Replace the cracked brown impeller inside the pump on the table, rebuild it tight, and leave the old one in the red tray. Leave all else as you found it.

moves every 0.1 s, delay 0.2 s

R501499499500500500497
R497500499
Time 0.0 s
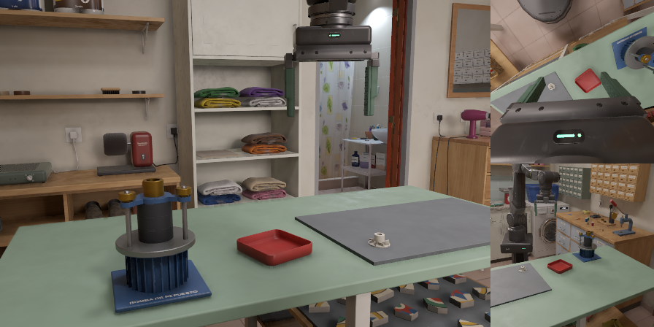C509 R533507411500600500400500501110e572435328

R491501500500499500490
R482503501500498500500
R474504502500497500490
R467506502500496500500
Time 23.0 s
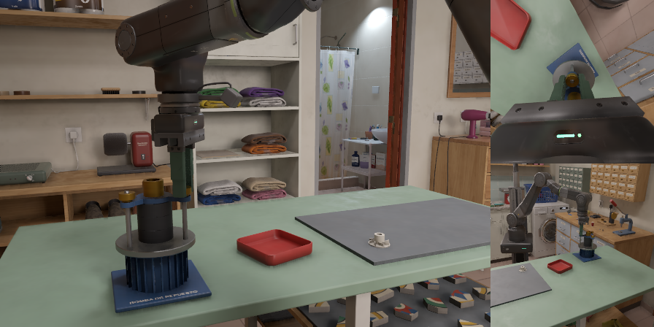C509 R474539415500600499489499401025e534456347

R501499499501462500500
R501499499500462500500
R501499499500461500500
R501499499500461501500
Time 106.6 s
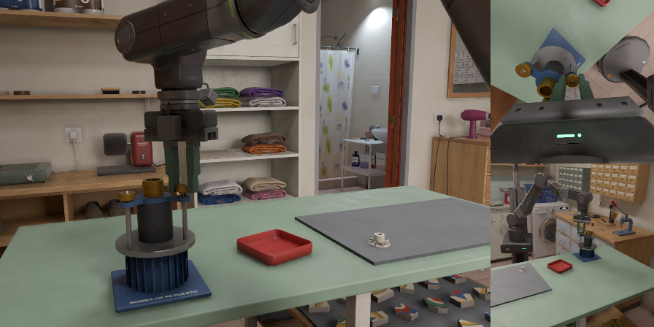C509 R475538414501600497597498477024e533457348

R501499499500469501500
R501499499500484500500
hold
hold
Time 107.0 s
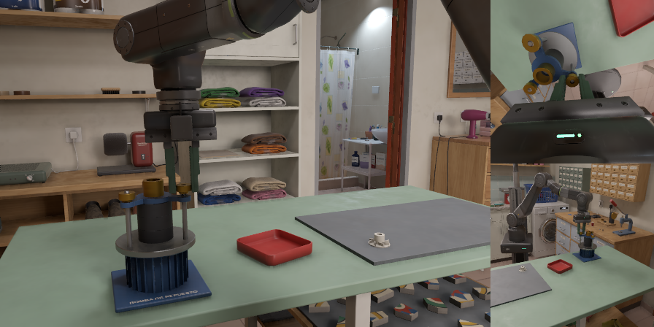C509 R475538414502600498596499526024e533457348

R501499499500500500500
hold
R501498499
hold
R502498499
hold
R501498499
hold
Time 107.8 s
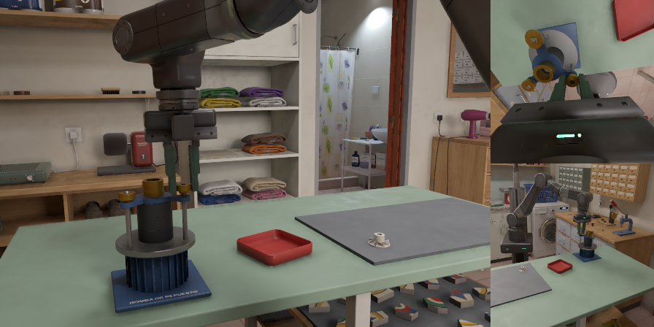C509 R475537414502600498596498528024e533457348

R501498499
R501498499
R501497499
hold
R501498499
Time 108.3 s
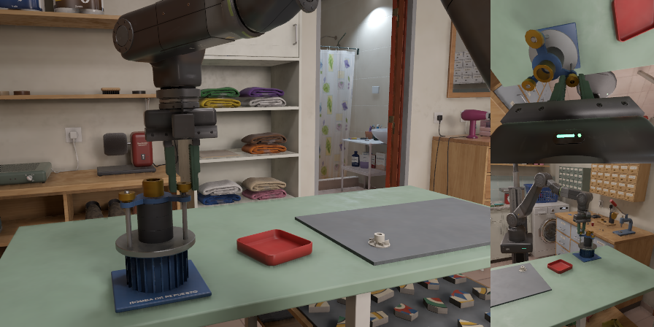C509 R475537414502600498596498528024e533457348

hold
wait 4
R501494499
R501489499
R501484499
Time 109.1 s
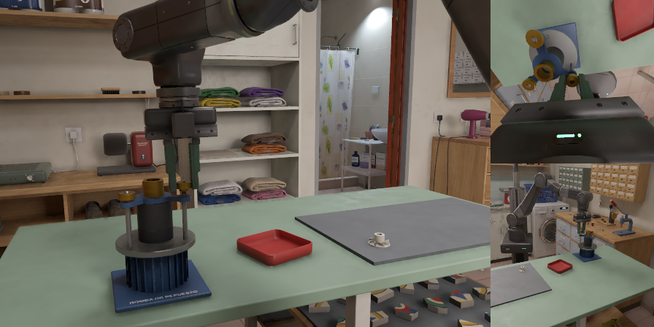C509 R475536414502600498596498528024e533457348

R503482499500501500500
R512489500500507500500
R522498502500513500500
R527505502501516500500
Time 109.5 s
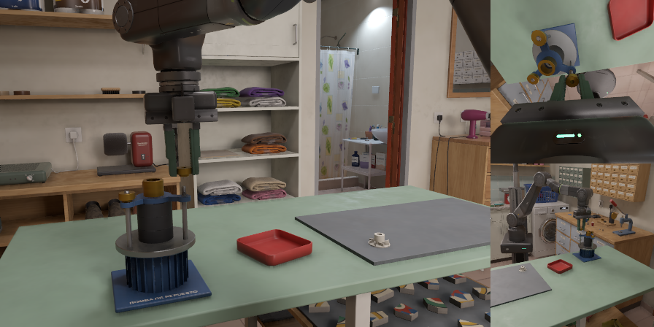C509 R476530414502600498597498526024e534456347

R528508502501517500500
R528510502500518500500
R528509502500518500500
R528509502501518500500
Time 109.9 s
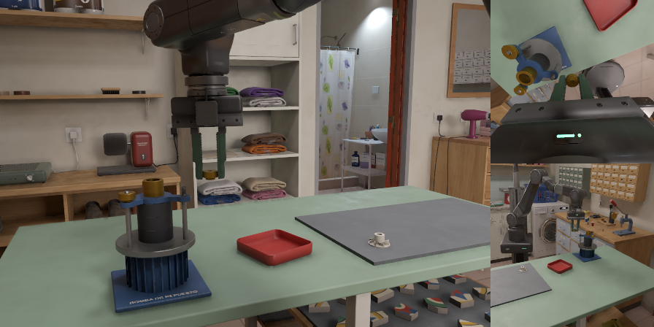C509 R487533416502600498600498501024e541452346

R527509502501518500500
R525512501501518500500
R523515500501518500500
R520519500500517500500
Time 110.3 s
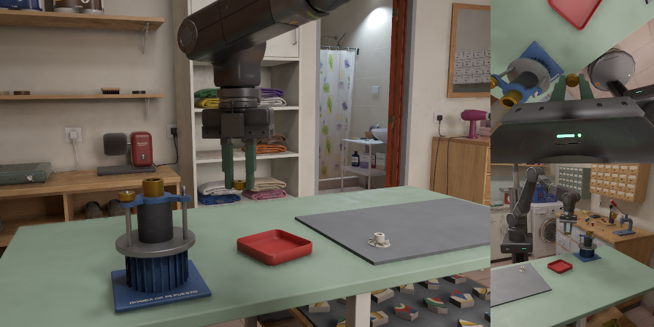C509 R500539417501600499595499469024e548448346

R518522501500517500500
R514525501501518500500
R509526500501518500500
R505527499500518500500
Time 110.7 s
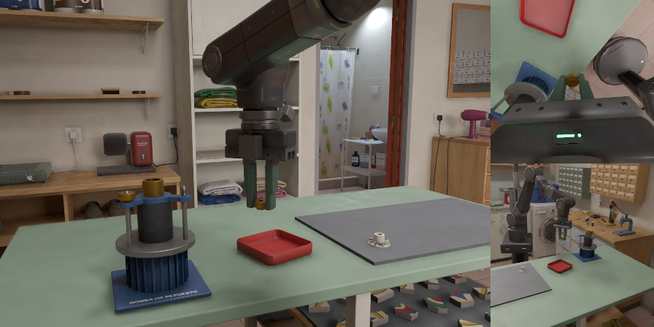C509 R507547418500600499585499447024e550448347

R503528499500518500500
R503528499501517500500
R502526500501517500500
R501525499501515500500
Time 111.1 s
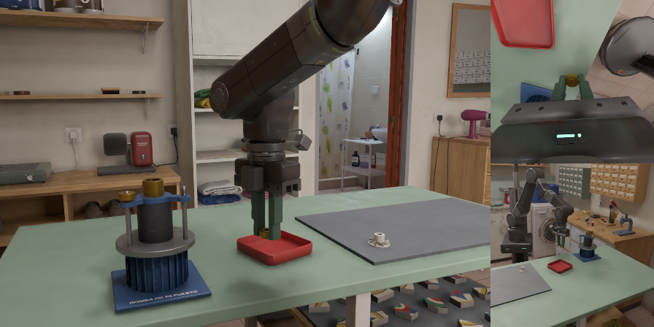C509 R509562418500600499565499424024e547451351

R501523499500512500500
R501519498500507501500
R501516498
R501510498
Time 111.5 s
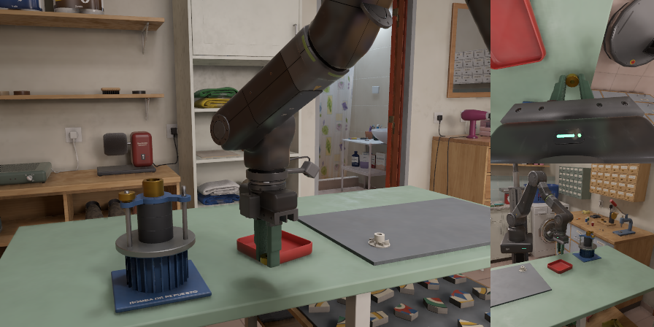C509 R509572418500600499550500413024e543455355

R501506498
R501502499
hold
hold
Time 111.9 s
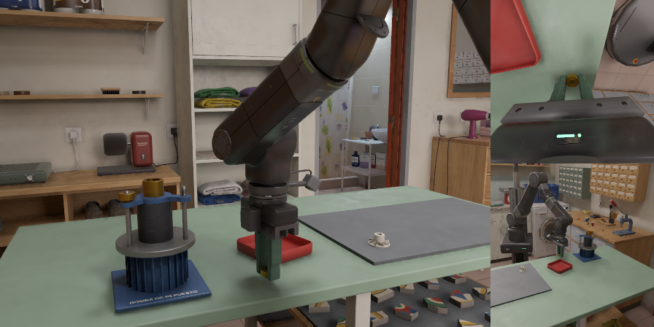C509 R509576418499600500550500413024e542456356

hold
R501500499
R500502499
R500502499
R501502499
R501502499
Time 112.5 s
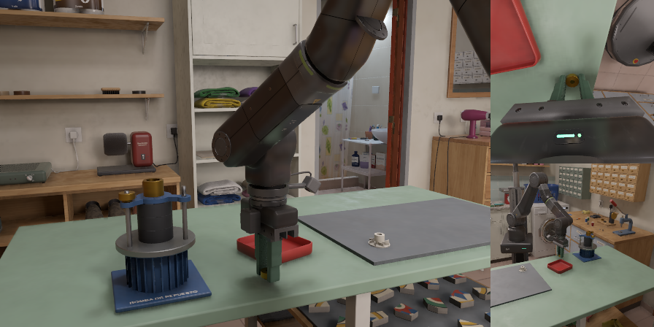C509 R509577418500600500550500413024e542457356

R501502499
R501502499
R501502499
R501502499
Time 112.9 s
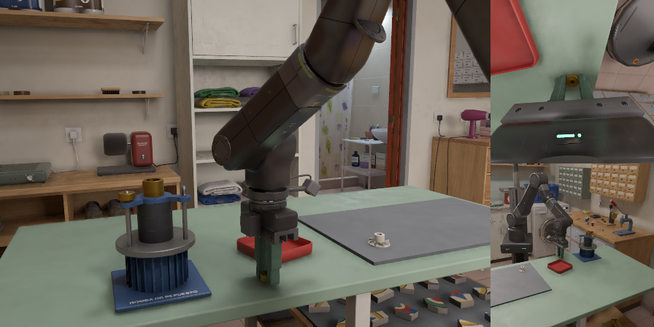C509 R509578418500600500550500413024e542457357

R500502499
R500502499
R501499499
hold
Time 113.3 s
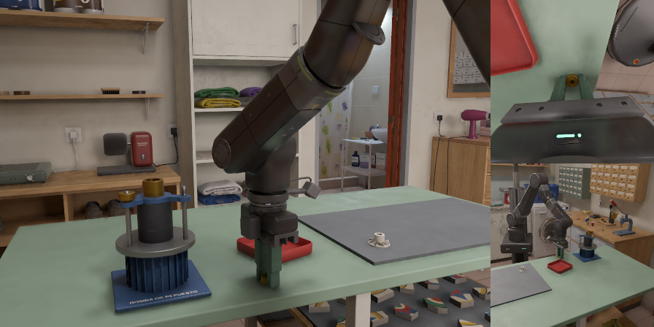C509 R509579418500600500550500413024e541458357

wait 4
R501499500500500500515
R500499500500500500513
hold
hold
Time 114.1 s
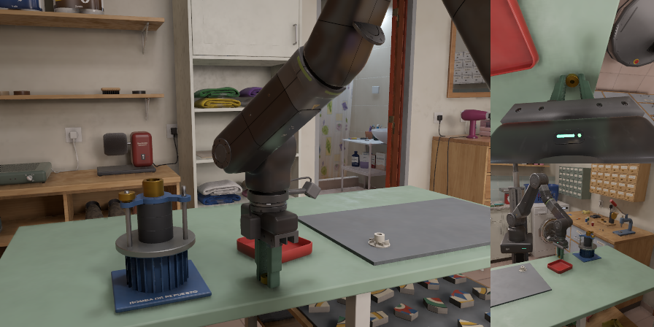C509 R509579418500600500550500413024e541458357

hold
hold
R501497499
R502491499
R502483499
